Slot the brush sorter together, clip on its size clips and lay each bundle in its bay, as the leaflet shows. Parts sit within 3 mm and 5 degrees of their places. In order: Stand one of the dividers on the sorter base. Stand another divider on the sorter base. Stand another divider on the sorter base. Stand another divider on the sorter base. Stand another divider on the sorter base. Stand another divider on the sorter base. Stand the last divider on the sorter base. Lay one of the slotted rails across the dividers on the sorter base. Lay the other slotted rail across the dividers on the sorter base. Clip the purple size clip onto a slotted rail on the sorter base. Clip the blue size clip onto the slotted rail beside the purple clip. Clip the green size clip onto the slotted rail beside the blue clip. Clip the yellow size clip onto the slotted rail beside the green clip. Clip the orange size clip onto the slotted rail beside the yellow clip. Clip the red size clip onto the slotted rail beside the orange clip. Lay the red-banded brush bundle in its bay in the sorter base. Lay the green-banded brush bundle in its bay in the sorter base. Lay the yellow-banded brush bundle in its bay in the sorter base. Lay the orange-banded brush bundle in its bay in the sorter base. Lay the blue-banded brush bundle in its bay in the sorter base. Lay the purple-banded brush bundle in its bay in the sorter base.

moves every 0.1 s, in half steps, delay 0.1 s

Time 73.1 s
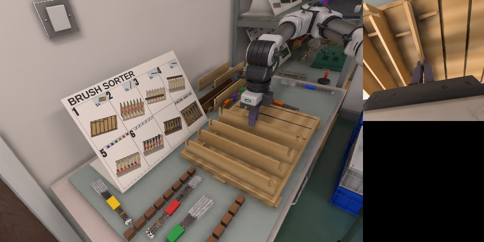C535 R549607391500600500566500575005e612544455

R500510500
R500508500
R500506500
R500506500
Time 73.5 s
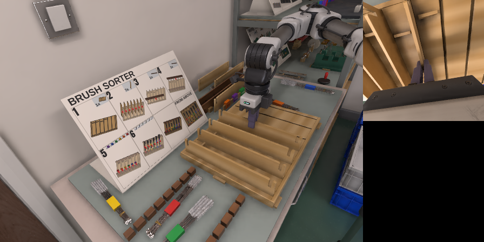C535 R549609391501600500566499575005e612545455

hold
hold
R500504500500500500515
hold
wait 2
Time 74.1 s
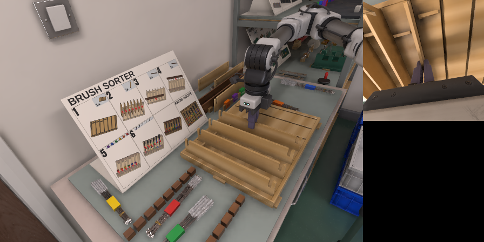C535 R549610391501600500566499575010e612546455

hold
hold
hold
hold
R500480500
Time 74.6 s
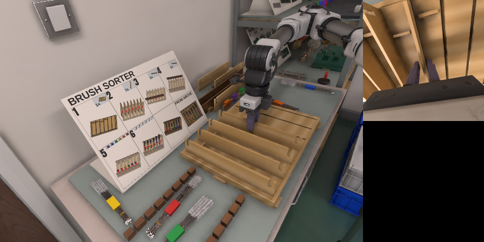C535 R549610391501600500566499575020e612546455

R500460500
R501444502
R499438508500502500500
R501444531500512500500
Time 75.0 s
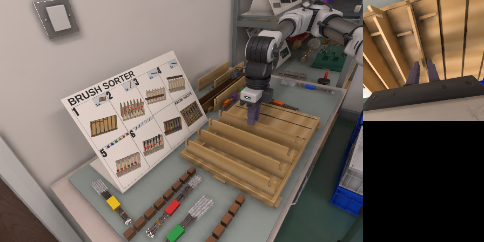C535 R549603391501600500566500575020e613542455

R502458554500522500500
R503478564499530498500
R500492564500534500500
R500500558500536500500
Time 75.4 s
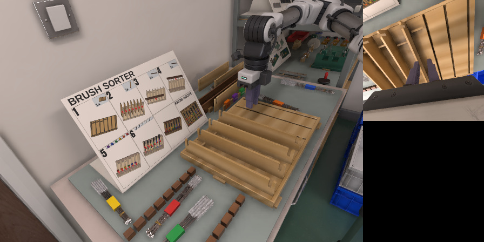C535 R550593400501600500576500565020e621538455

R501500552500536500503
R500500548500536500500
R500500548501536502500
R500500545501536502500
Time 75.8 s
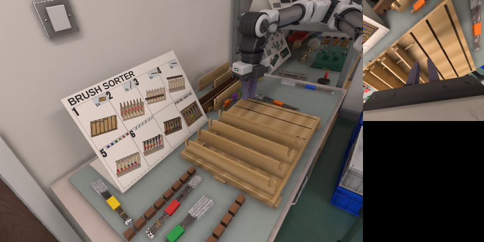C535 R550593413500600499592500540020e631538455

R500500543500536500495
R500500543500536500500
R500500543500534500500
R500500543500534500500
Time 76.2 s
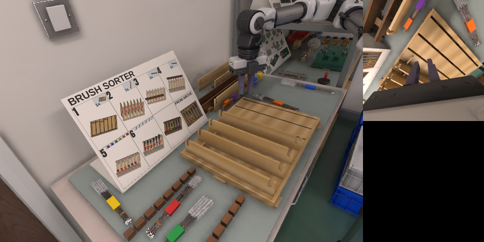C535 R550593421500600499599500517018e634537454

R500500543502536499500
R500500543502536499500
R500500543501536502500
R501500544501536502503
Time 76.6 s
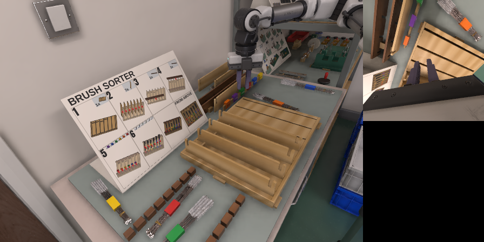C535 R550593432500600500599500488018e638536454

R501500547500536500500
R500500548500534500500
R500502548500534500500
R501500552500536500496
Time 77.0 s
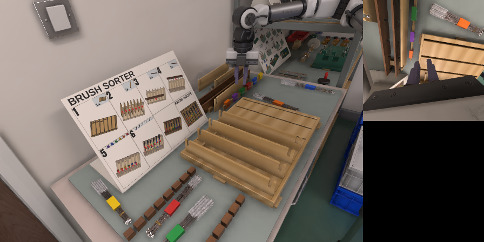C535 R550593442500600500593500462021e640535453

R502500557501536502500
R501500565503536500500
R501502571502532499500
R501512571500522500500
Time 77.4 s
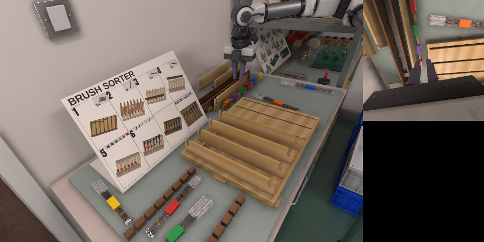C535 R550593453500600500581500442016e641535453

R502522562
R501532544
R500538524
R499536508
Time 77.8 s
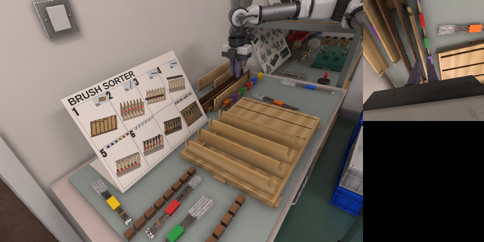C535 R550598466500600500575500434016e640538454

R500526500
R500514500
R500504500
hold
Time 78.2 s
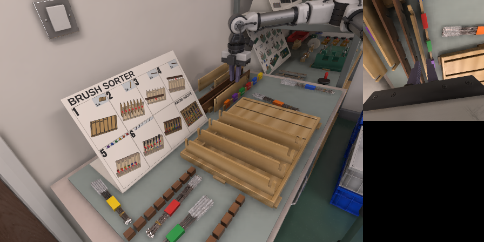C535 R550603467500600500575500434016e640541454

hold
hold
R500510500
R500522500
R499530498
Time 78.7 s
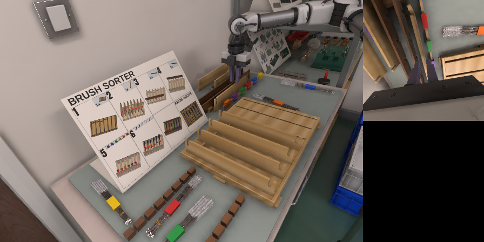C535 R550605467500600500575500434016e640541454

R499532498
R498528501
R498522501
R500512500
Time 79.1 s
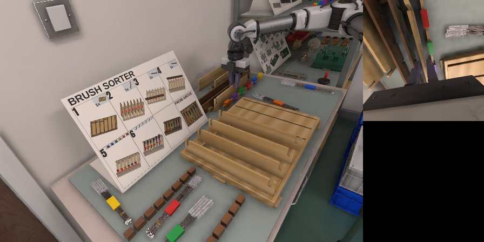C535 R550611467500600500575500434016e640544455

hold
hold
R500500500500500500484
hold
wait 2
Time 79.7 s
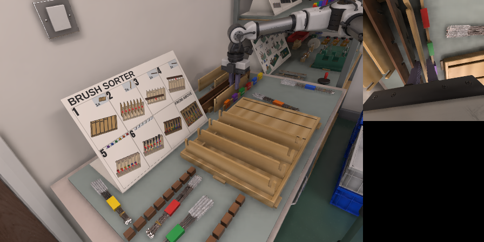C535 R550612467500600500575500434010e639545455

hold
hold
hold
hold
R500484500
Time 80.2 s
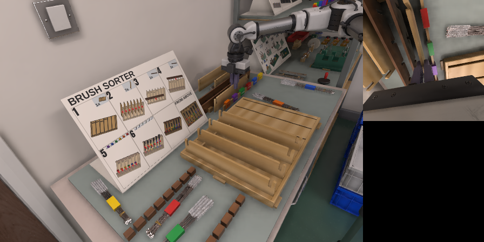C535 R550612467500600500575500434005e639545455

R500466500e503492497
R501450502
R501442502
R500430500
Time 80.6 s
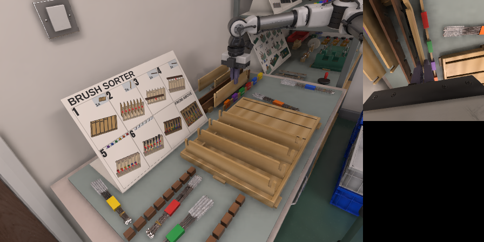C535 R550604467500600500575500434005e640543454

R500424494
R503432473500494500500
R506448452500488500500
R507472444500476500500
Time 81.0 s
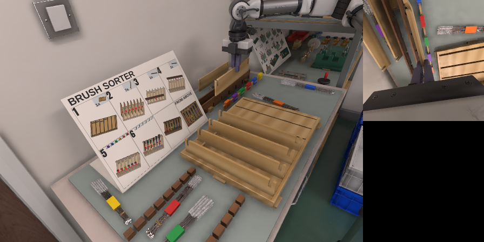C535 R551589461499600501578501437005e641534452

R506490447500468500500
R506500452500464500500
R506502455499464498500
R506500458499464498500
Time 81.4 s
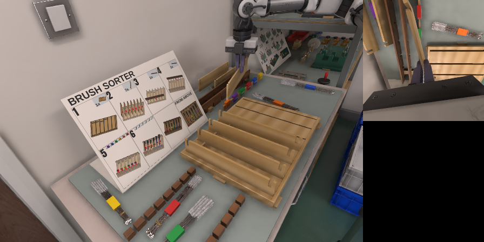C535 R552587452499600501590501456005e643534452

R504500462500464500500
R504500465500464500500
R507500465500464500500
R505500463500464500500
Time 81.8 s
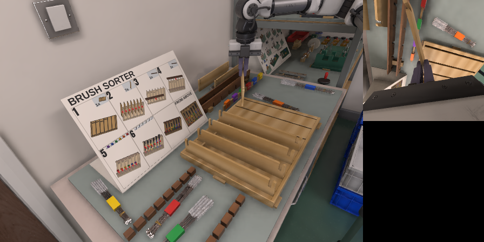C535 R553587444500600501598501482005e643535452

R504500465500464500500
R505500466500464500500
R505500466500464500500
R505500466500464500500
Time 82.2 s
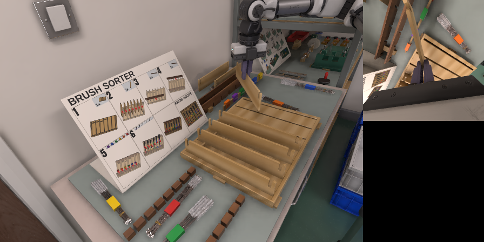C535 R554588436499600501600501508005e643536452

R504500465502464499500
R504500465502464499500
R504498465500464500500
R504498462500464500500
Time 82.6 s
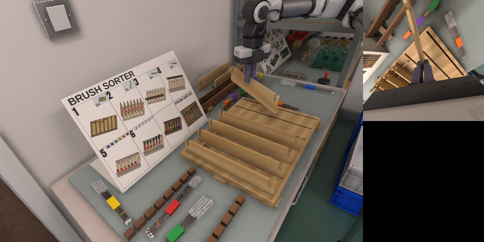C535 R555587428499600502593500538005e642538453

R505498461500462500500
R506500458500464500500
R506500455500464500500
R506500449500464500500
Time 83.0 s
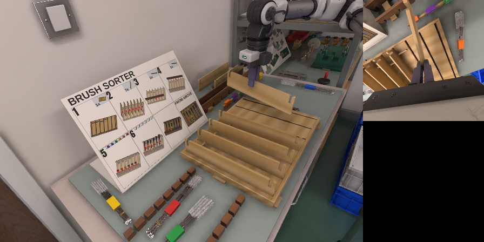C535 R556587420498600502581500559005e640539454

R507502444499466498500
R507514438499476498500
R508528440500486500500
R504544459
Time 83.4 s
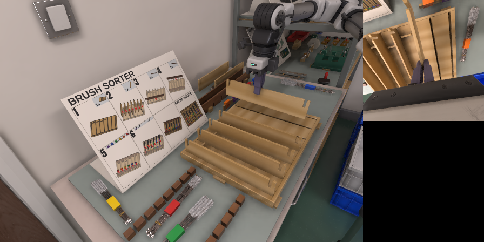C535 R557589408499600502567500575005e636539454

R501554483
R499552496
R502542499
R501530502
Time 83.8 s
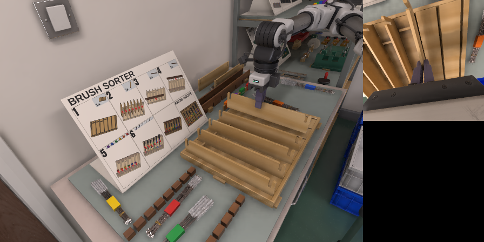C535 R558600404499600501566500575005e633543455

R501520502
hold
R500502500
hold
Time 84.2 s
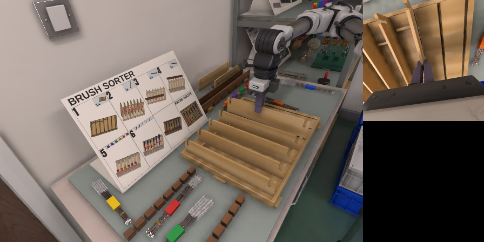C535 R558604404498600501566500575005e633546456

hold
R500504503
R500506503
R500506500
R500506500
R502506499
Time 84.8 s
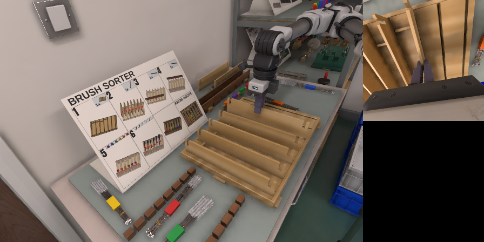C535 R558605405498600502566500575005e633546456

R502504499
R503502497
R505502496
R505502496
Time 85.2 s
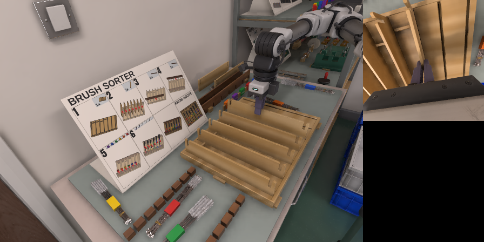C535 R558606404498600501566500575005e633547456

hold
R503502497
R503504497499500498500
R503506497
R502506499499500496500
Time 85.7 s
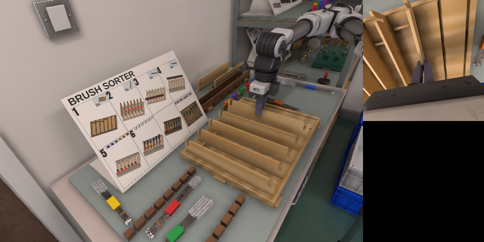C535 R559606404498600501566500575005e633547456

R502508499
R502508499497500497500
R502508499
R502510499
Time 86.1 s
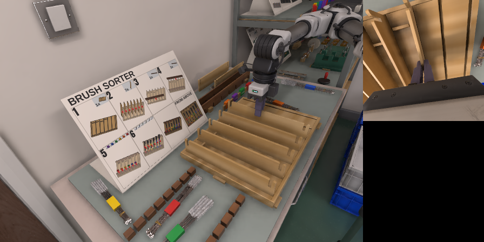C535 R558607404500600501566500575005e632548456

R502510499
R502508499
R502506499
R502508499
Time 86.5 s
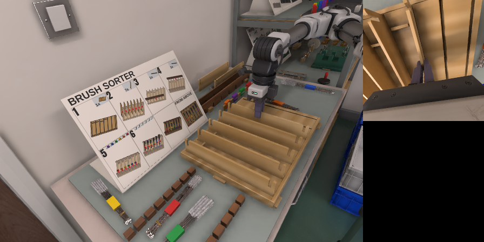C535 R558609404500600500566500575005e632548456

hold
hold
R502508499500500500515
hold
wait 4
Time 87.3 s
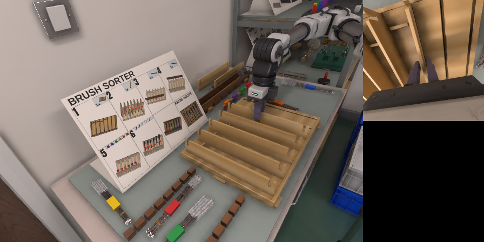C535 R558610404500600500566500575020e632549456

hold
hold
R500480500
R500460500
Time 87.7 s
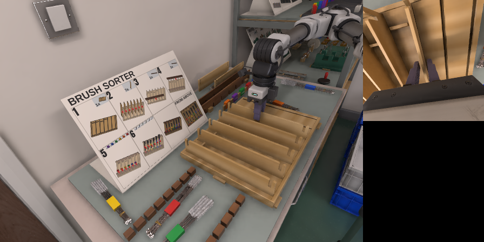C535 R559610404500600500566500575020e632549456

R500444503
R501436510
R500444537500504500500
R500460567500510500500
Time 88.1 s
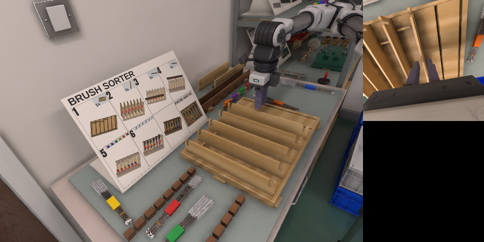C535 R559597406500600500566500575020e634543455

R500478585500520500500
R500492588500530500500
R500500585500536500500
R499502578500536500500
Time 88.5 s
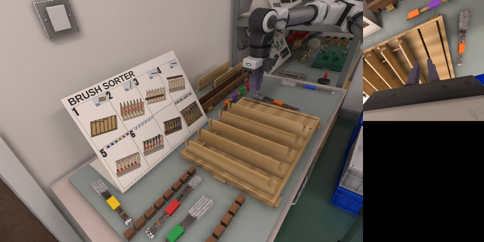C535 R558593423500600500578500563020e643542454

R501500571502536499500
R500500567502536499500
R499500562500536500500
R499500559500536500503
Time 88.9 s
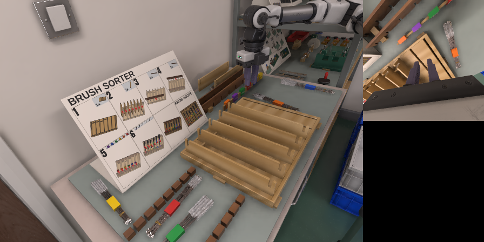C535 R558593438500600500592500540020e647542453

R500500558501536502500
R499500557501536502500
R499500557500536500495
R499500557502536499494
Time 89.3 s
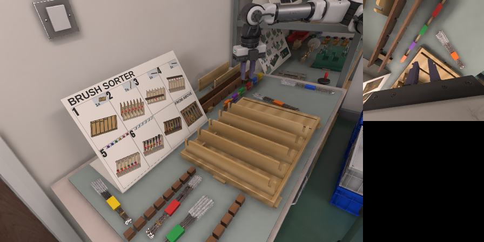C535 R558593451500600500599500514023e649542452

R500500558502534499500
R499500557501534502504
R499500557501536502500
R500500558500536500500
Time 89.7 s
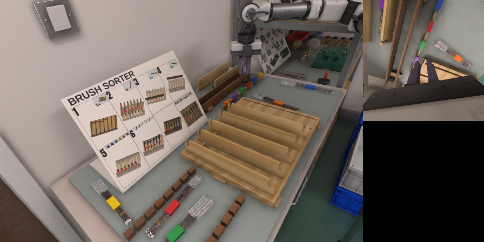C535 R558593463500600500599500488017e648541452

R499500559500536500500
R499500562500536500500
R499500565500536500500
R500500569501536502500
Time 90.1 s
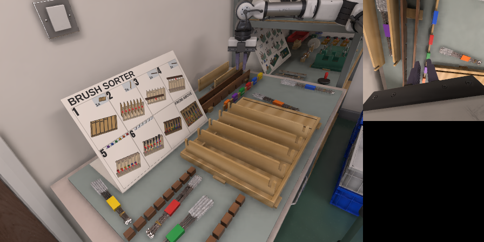C535 R558593476500600499592500462017e646541453

R499500575503536500500
R499500584502534499500
R497500590500528500500
R498502592501520502500
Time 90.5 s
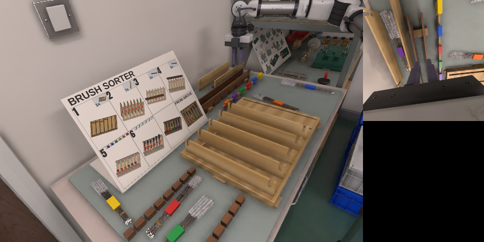C535 R558593493500600499579500439017e640541454

R499510584503510500500
R500522569
R500534545
R500540527
